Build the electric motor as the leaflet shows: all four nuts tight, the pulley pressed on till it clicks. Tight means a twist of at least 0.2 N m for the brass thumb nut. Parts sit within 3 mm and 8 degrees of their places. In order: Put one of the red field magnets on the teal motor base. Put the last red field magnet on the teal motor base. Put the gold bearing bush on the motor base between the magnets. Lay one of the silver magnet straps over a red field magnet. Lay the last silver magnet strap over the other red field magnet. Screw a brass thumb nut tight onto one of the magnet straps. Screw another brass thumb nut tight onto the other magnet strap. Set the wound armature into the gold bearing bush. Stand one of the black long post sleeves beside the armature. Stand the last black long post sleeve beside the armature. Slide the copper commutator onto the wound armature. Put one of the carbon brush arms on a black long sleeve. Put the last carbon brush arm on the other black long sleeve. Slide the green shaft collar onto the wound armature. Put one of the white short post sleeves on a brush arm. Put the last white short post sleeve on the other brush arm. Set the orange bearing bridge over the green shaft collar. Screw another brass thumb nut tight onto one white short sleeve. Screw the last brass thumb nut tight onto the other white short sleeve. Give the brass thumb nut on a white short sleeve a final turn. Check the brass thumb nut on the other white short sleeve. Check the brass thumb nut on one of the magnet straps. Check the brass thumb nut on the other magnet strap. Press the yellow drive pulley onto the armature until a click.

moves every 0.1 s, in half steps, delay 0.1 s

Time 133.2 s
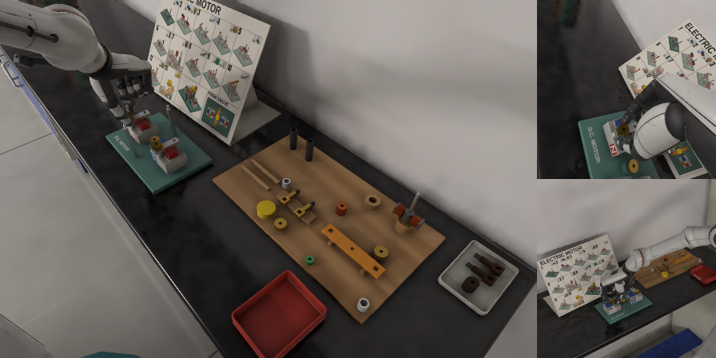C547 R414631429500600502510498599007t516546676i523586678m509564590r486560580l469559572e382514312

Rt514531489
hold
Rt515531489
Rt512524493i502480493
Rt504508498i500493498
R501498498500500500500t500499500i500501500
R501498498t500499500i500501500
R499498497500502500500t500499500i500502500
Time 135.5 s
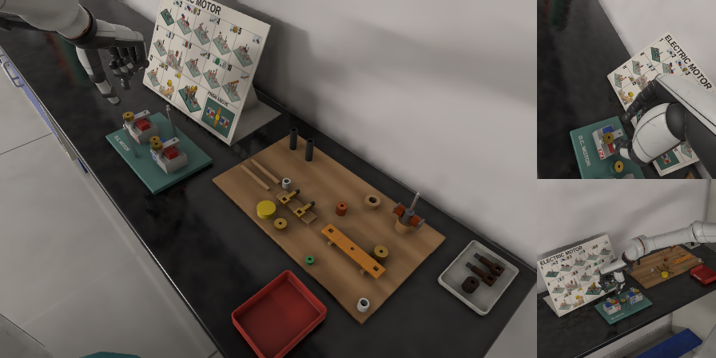C547 R414614429501600503515497599020t521538676i522595678m509563603r486557593l470555584e378512305

R505498496500500500500 B503484500
hold
hold
hold
hold
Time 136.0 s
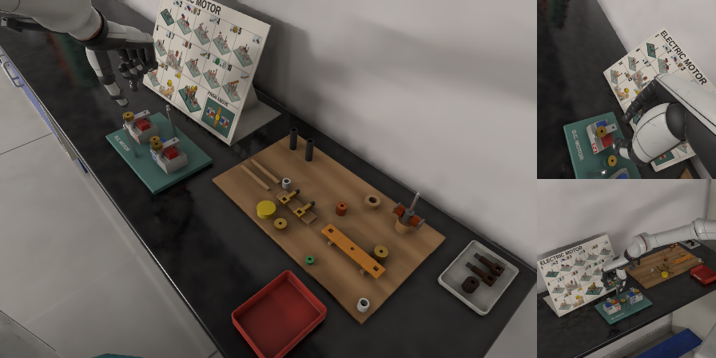C547 R419614427500600502515498599019t521538676i522595678m509562605r486557593l470555584e383512303

hold
B500499500
B497490500
B494476500
B490461500
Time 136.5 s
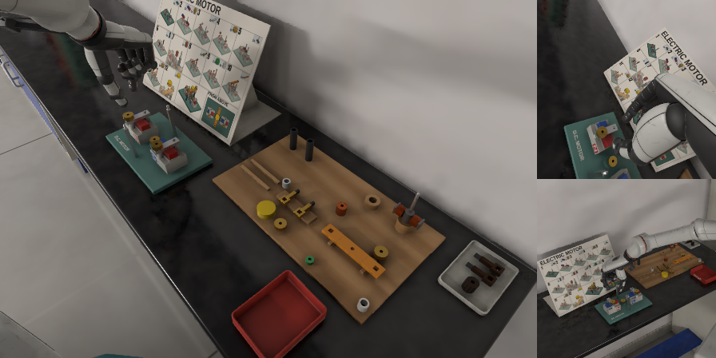C547 R419614427501600502515498599019t521538676i522595678m509562605r486557593l470555584e384512302

B488452500
B486448500
B487452500
B490461500
B494474500
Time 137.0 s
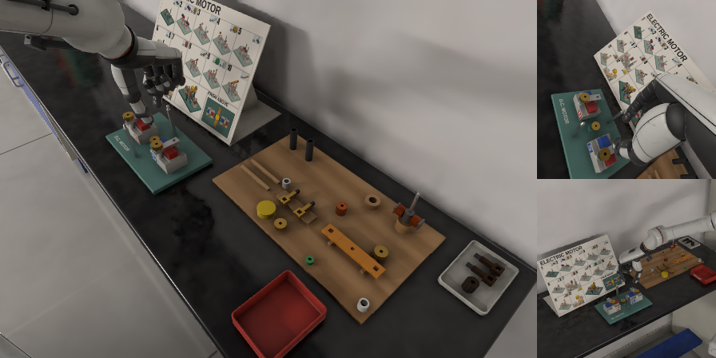C547 R439614409501600502515497599019t521538676i522595678m509562605r486557593l470555584e403512285

B497489500
hold
hold
hold
hold
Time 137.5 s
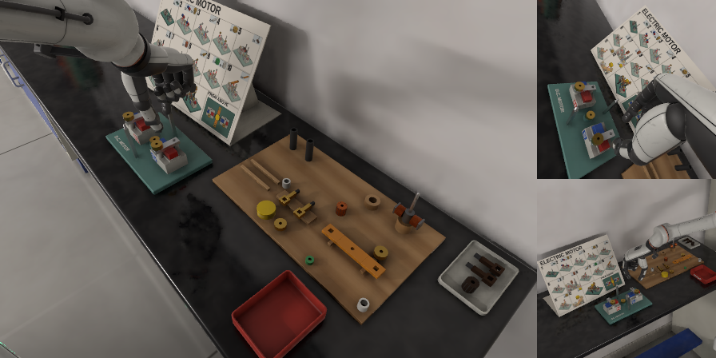C547 R443614405501600502515498599019t521538676i522595678m509562605r486557593l470555584e408512280

R521498490502502501500t500502500i500498500
R542496482501504503500t500504499i500497499
R571496470500508504500t501513497i501488497m500500497r500500497l501501498
R594496460501510506500t500502500i500499500m499500500r500500501l501500500
R610494454502514508500t501508498i501492498m500500498r500500498l500500498
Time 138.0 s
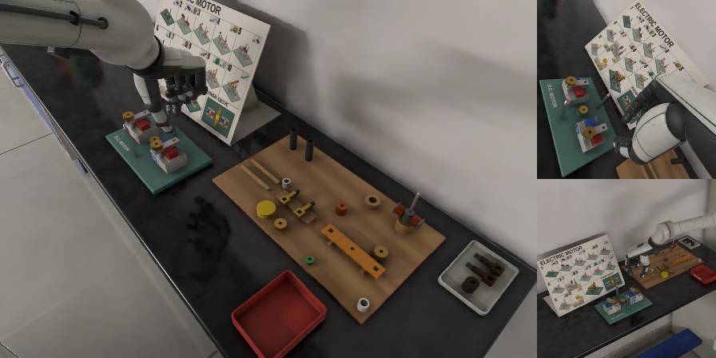C547 R452614401499600502518498598013t522542675i522591677m509562605r486557593l470555584e409512279

R618494452502516508500t499494502i499505502m500500502r500500502l500500502
R619496450501518510500t500502500i500498500m500501500r499500500l500501500
R619496450502520511500t499494502i499506502m500500502r500500502l500500502
R618496452504522509500
R617494451504522509500
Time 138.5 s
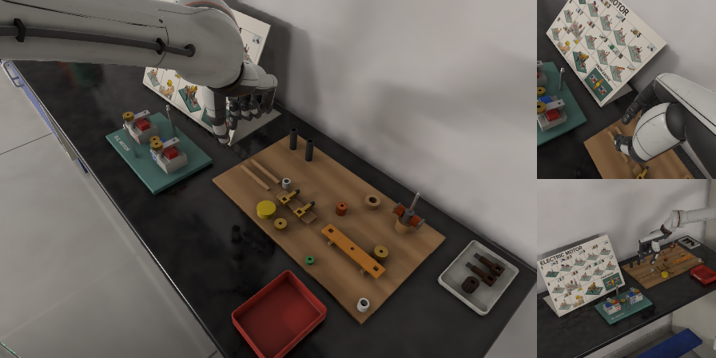C547 R483613389490599506533498594010t522544676i522589677m509562604r486557593l470556584e419514280

R619494450504524509500t500498500
R617496451504524509500
R617496451505524510500
R618496449505524510500
R619496447506522509500
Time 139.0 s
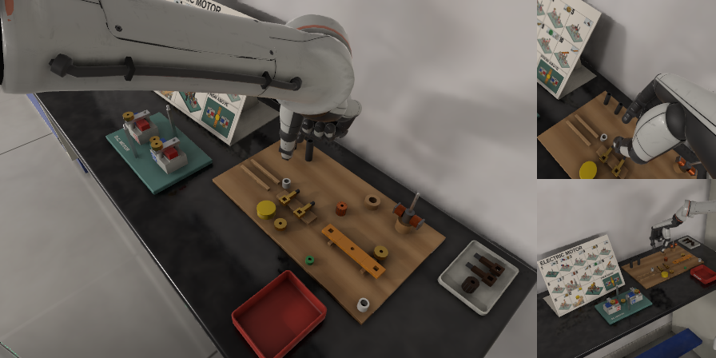C547 R515612376481597513553499585016t521540677i522593678m509562605r486557594l469555585e433519282

R618496449507522507500
R614496451506522506500
R614500451506520506500
R611510452507518504500
R607522454507516504500
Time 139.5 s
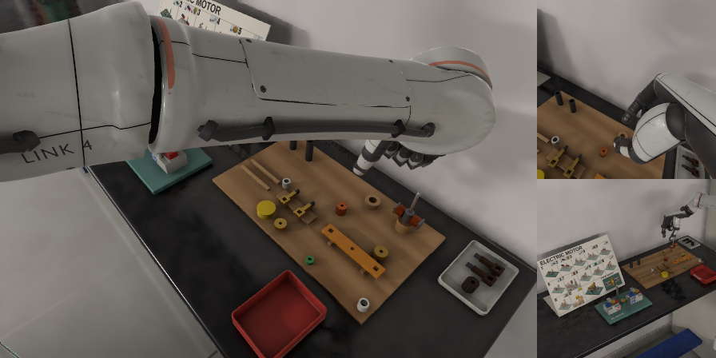C547 R548611363475594523569500573016t521540676i522593678m509562605r486557594l469555585e451529282

R585538464505512503500
R562552473504510500500
R533552485
R508538498
R496520502
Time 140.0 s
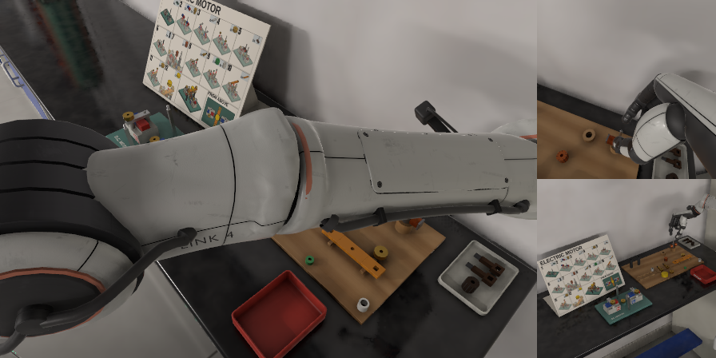C547 R569622355474592529575500566016t521540676i522593678m509562605r486557594l469555585e467543281

hold
R496498500
hold
R497500501i499499500
R496512500t500504499i500496499m500500499r500500499l501500499
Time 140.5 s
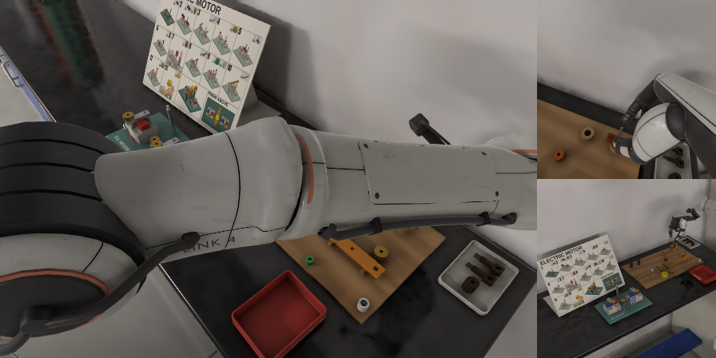C547 R569625355475592530576500565016t521540676i522593678m509562605r486557594l469555585e467543281

R493526500t500501500i500498500m499500500r499500500l501500500
R493540500500502500500t500504499i500496499m500500499r500500499l500500499
R494546501t501507498i501493498m500500496r500500496l500500497
R496540500t500499500i499501500m500500501r500500501l500500501
R497524498t500497501i499503501r500500501l500500501
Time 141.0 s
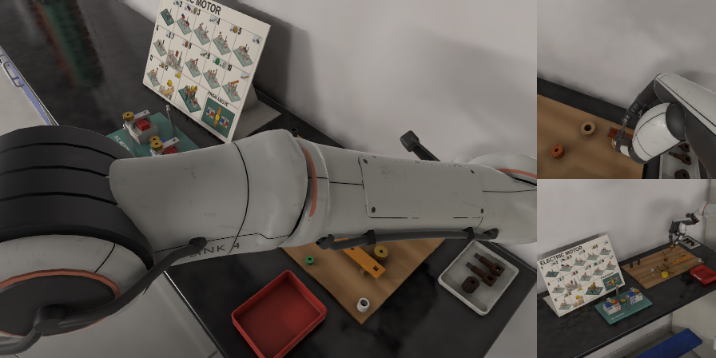C547 R568634355475592529576500565009t522545675i522588677m509561604r486557593l470556584e468545281

R497510498
hold
hold
R497498501498500499500l501500500
hold
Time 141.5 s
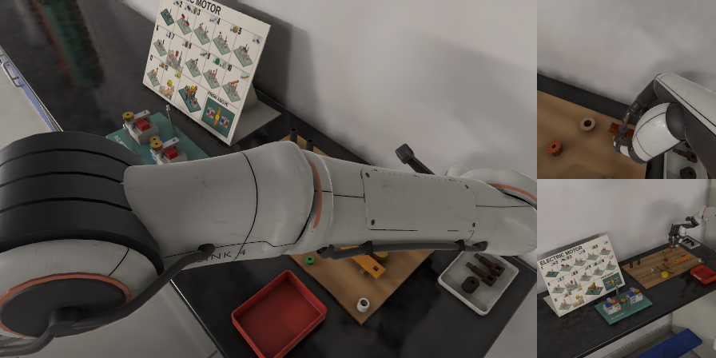C547 R568638355475592530576500565013t521542676i521591678m509561605r486557594l469555585e468546282

hold
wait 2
R496496500
R494494501
hold
hold
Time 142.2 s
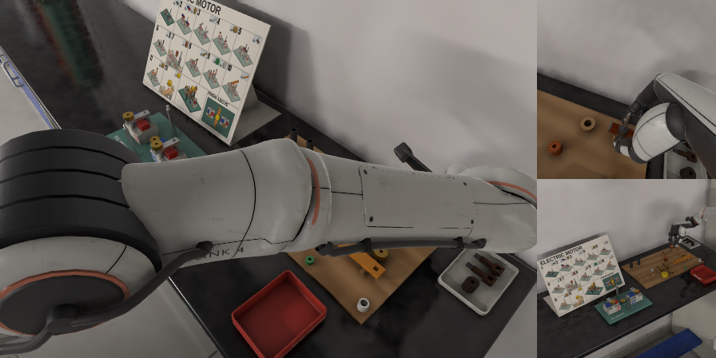C547 R568638355476593529576500565013t521541676i521591678m509561605r486557594l470555585e468545282

hold
Rt500505500i501495500
hold
Ri501494500
Rt500504500i500494500
Ri500495500
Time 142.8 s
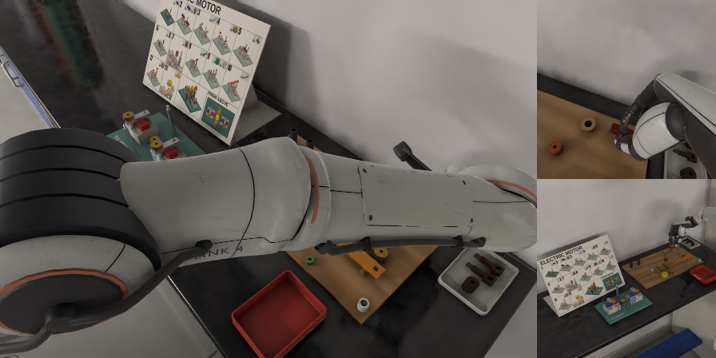C547 R568637355476593529576500565006t522546676i523585678m509561606r486557594l470555585e468545282

Rt500504500i500494500
Rt500504499i501494498m500500499
Rt501513496i502486495m500500496r500500497l500501497
Rt502522492i504478491m500499495r500500496l501500496
R496494500t502524491i504477490m500500495r500500496l501501496
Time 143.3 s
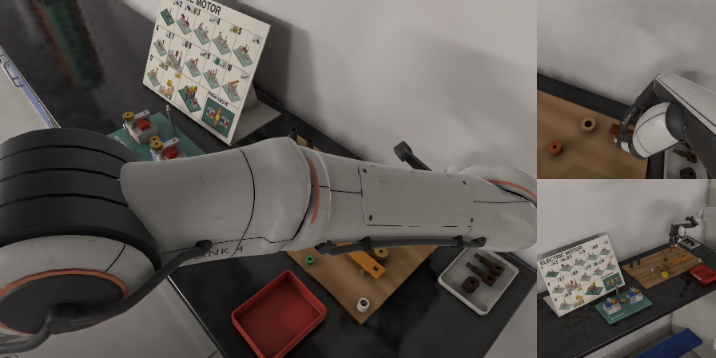C547 R568637355476593529576500565002t522548676i523581678m509562603r486557592l470556583e468545282

R496476500t502525491i504476490m500500495r500500496l501501496
R493452500t503524492m500500495r500500496
R479426508m500500496r500501496l500501497
R456418517m500500496r500501496l500501497
R424432534i504476491m500500496r499501496l500501497
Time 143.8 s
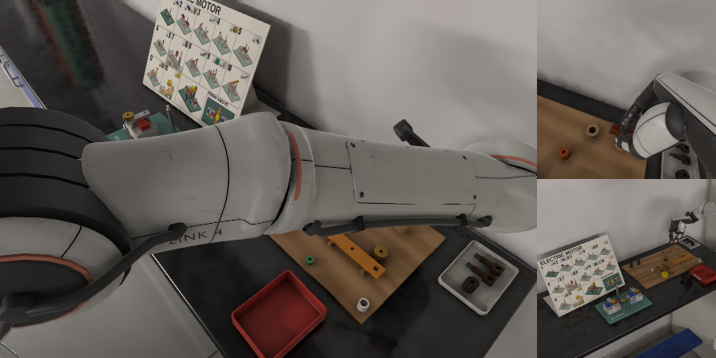C547 R565627357476592529576499564001t521549676i523581678m509562596r486558586l470557577e465541281

R397452546
R381472553m500500496r499501496l500501497
R380482554
R377488555m500501497r500502498l500501498
R377490555
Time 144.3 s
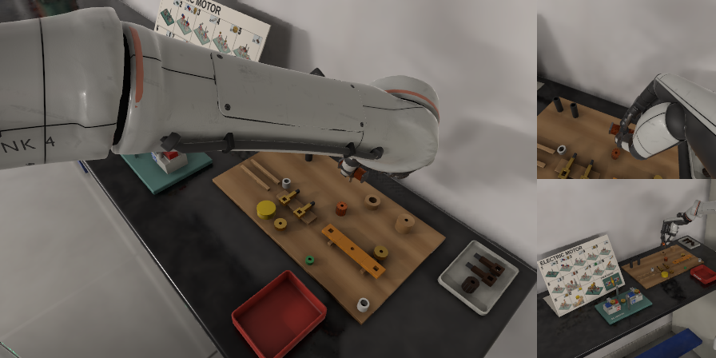C547 R536617370476593529577499564001t521549676i523581678m509562591r486559580l469559573e445525282

R376492554m500502498r500502499
R379492553
R379494553
R377492555
R379492553
